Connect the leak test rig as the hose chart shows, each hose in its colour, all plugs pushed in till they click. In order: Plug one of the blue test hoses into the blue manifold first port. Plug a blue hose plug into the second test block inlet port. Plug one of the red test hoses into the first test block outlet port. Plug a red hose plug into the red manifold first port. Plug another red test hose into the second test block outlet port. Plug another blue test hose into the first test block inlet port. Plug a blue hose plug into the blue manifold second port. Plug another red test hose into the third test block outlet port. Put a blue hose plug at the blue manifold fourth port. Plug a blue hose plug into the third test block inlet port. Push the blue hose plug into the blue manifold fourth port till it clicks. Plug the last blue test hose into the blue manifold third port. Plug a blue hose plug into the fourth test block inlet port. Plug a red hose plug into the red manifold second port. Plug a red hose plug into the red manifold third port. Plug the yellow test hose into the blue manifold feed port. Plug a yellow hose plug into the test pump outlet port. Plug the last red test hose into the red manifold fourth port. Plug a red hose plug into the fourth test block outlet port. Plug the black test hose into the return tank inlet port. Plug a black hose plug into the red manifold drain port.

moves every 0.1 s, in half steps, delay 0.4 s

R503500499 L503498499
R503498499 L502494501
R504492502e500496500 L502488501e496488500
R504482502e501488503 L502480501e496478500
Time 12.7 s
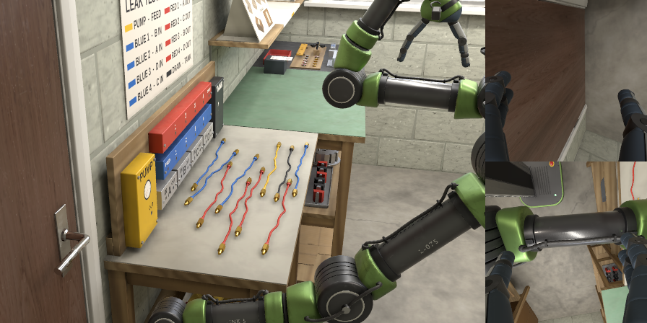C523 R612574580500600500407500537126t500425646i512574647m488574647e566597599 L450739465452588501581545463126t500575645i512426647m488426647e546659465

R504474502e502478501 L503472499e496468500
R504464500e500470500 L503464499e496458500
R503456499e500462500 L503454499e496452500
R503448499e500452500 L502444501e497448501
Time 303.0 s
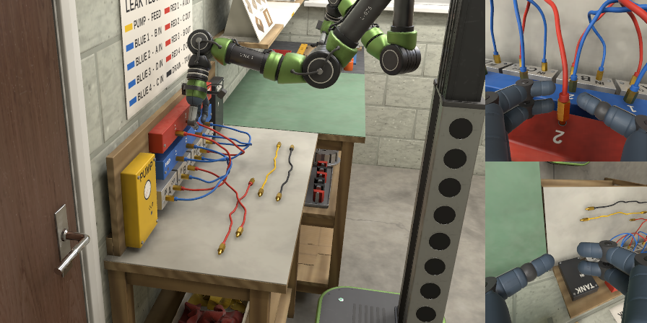C523 R572617765470590468496465406025t500478630i512520631m488520630e630602703 L467640638500598521479521404023t500521629i512480631m488480631e553590618

Lt500495500i500505500m500505500
L503498499t500495500i500506500m500505500
Lt500495500i500505500m500501500
Lt500495500i500506499
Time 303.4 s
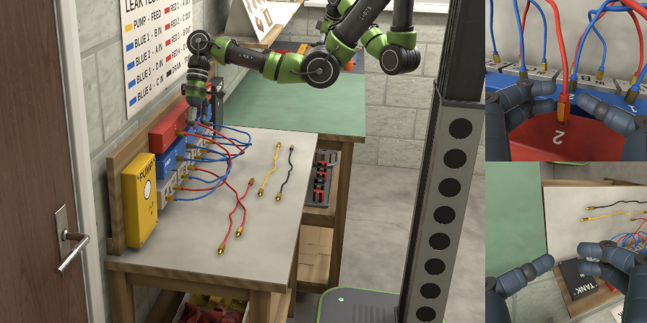C523 R571617765470590468496465406025t500478630i512520631m488520630e630602703 L467640638501598521479521404020t500519629i512482631m488482631e553589618

Lt500499500i500506499
Lt500501500i500505500
Li500506500
L503494499500498504500i500506499
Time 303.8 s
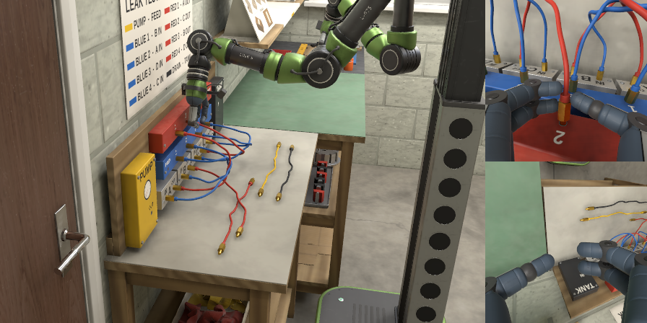C523 R571617765470590468496465406025t500478630i512520631m488520630e630602703 L467640638500598521479521404009t500513630i512488631m488485631e553589618

L503488499501498507500i500507499
L503488497501498507500i500507499
L501492498t500497498i500503497m500502498
L496496498501500503500t500493497i500505496m500505498
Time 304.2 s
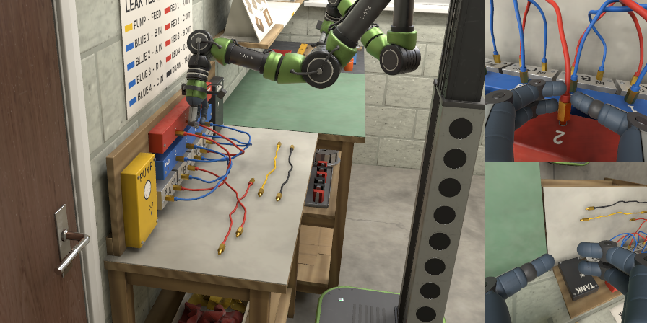C523 R571617765470590468496465406025t500478630i512520631m488520630e630602703 L467640638500598521479521404008t500514630i512492632m488485631e553589618

L492498499t500495498i500503497m500504499
L487496501
L484496502i500504497
L481498503t500498499m500502499
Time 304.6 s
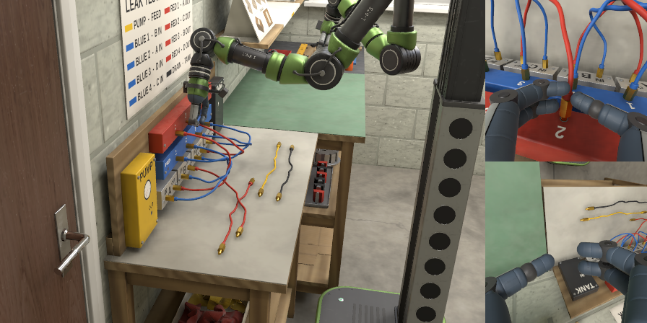C523 R571617765470590468496465406025t500478630i512520631m488520630e630602703 L467639638497598522480521404006t500513629i512495632m488486630e555590618

L477496503t500497499i500504498
L474498504t500497498i500504498m500503499
L471498502t500496498
Li500505497
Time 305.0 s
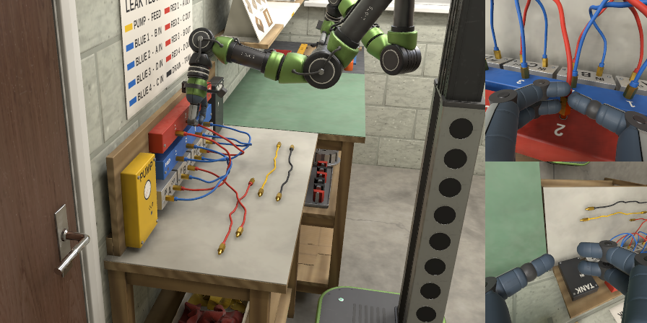C523 R572617765469590468496465406025t500478630i512520631m488520630e630602703 L466639638497598522480521404002t500511628i512496631m488488630e554590618

L470498504t500495497m500504498
hold
Lt500494497i500506497m500505498
hold
